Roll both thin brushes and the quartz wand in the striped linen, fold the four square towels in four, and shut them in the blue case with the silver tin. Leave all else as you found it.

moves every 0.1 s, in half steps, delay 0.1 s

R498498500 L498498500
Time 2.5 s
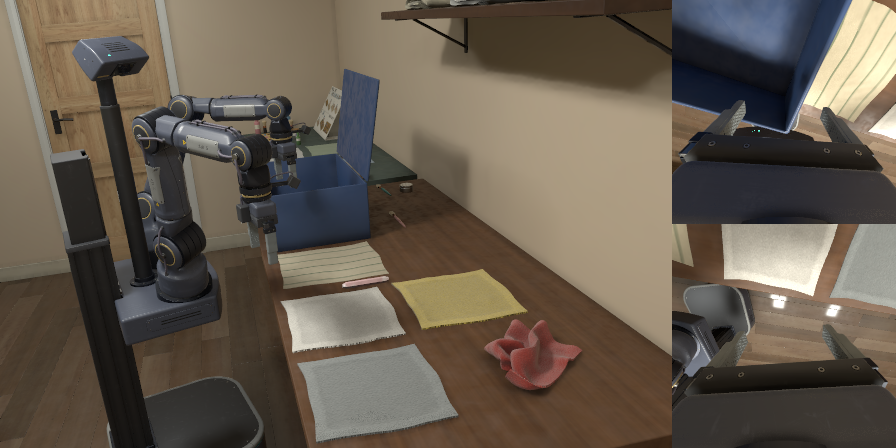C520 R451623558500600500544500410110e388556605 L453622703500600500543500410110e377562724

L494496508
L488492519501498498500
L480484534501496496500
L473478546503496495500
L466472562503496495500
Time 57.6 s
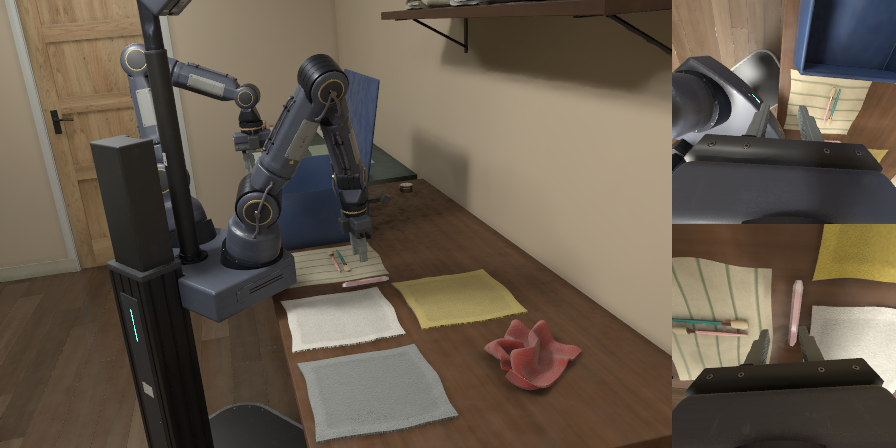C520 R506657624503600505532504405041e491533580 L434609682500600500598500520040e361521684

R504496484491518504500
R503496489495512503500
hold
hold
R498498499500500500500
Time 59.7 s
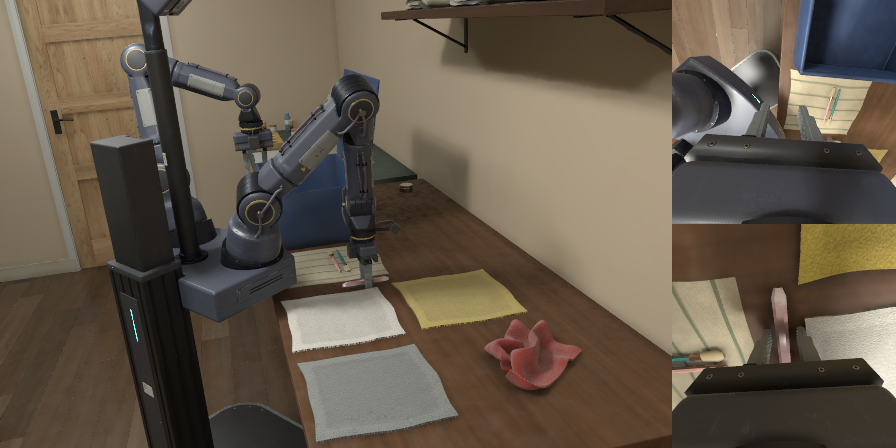C520 R508676620500600500520500402035e508546588 L434609682500600500598500520040e361521684

R498498500500500500493
hold
hold
R498498499500500500504
R498498499500500500493
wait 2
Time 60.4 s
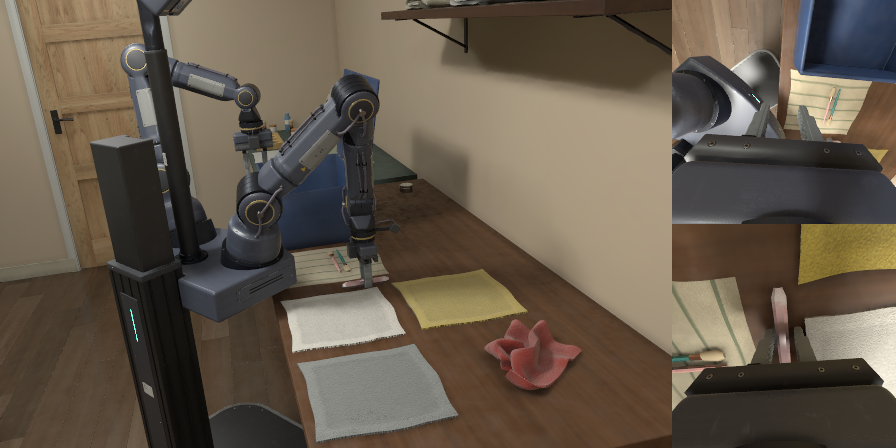C520 R508676620500600500520500402028e508546588 L434609682500600500598500520040e361521684

R498498500500500500493
hold
R500500498500500500493
hold
hold
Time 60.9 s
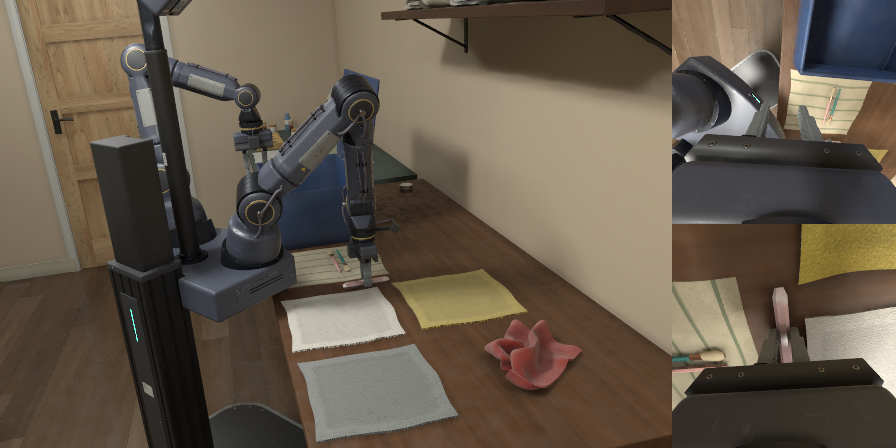C520 R508676620500600500520500402017e508546588 L434609682500600500598500520040e361521684

hold
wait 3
R498486500
R497472503
R497456505
R495446505500498500500
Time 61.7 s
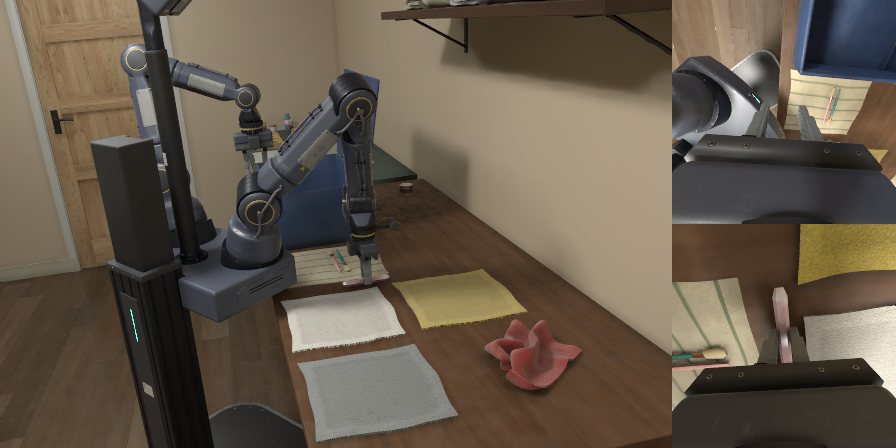C520 R508673620500600500519500402017e506544587 L434609682500600500598500520040e361521684

R492438510500492500500
R486444518500484500500
R483464521500476500500
R481486523500472500500
R479496524500470500500
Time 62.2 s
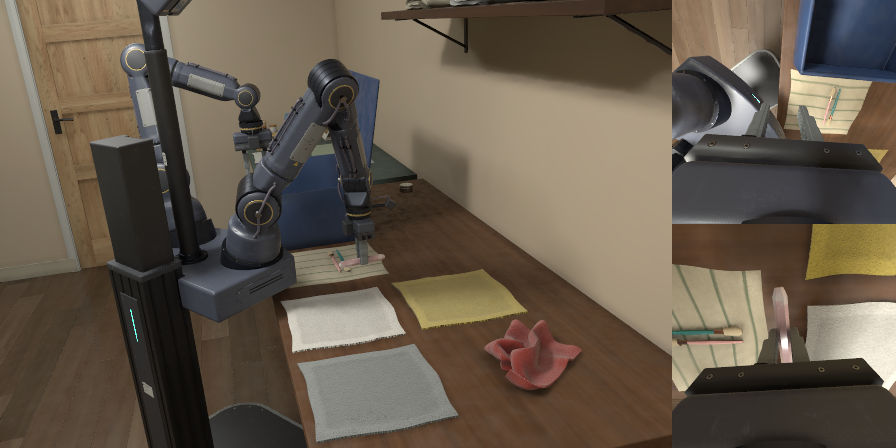C520 R506660624500600500530500405017e496536582 L434609682500600500598500520040e361521684

R479498524500470500500
R480498526502468500500
R480498526502468500500
R477498524500468500500
R479498524500468500500
